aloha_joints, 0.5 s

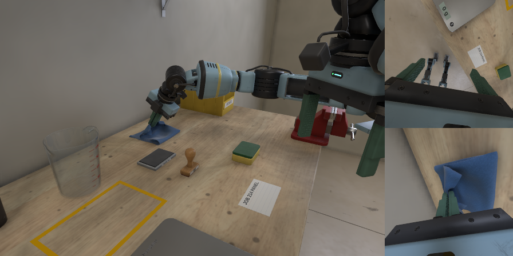R joints 113 60 -81 51 -112 68 -51, 633 -674 47, 36 -34 -87, -61 61 -50, 3. L joints 129 -2 -65 81 99 -115 88, 428 -60 238, 0 0 -100, 0 -100 0, 110. Torso joints 398. Camera 718 202 403, -24 -88 -40, -97 26 2
[2.257, -0.028, -1.142, 1.422, 1.730, -2.009, 1.530, 1.00, 1.969, 1.042, -1.422, 0.887, -1.961, 1.178, -0.891, 0.03, 0.398]

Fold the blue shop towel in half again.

[2.257, -0.028, -1.142, 1.423, 1.730, -2.009, 1.532, 1.00, 1.945, 0.994, -1.417, 0.783, -1.946, 1.132, -0.940, 0.00, 0.398]
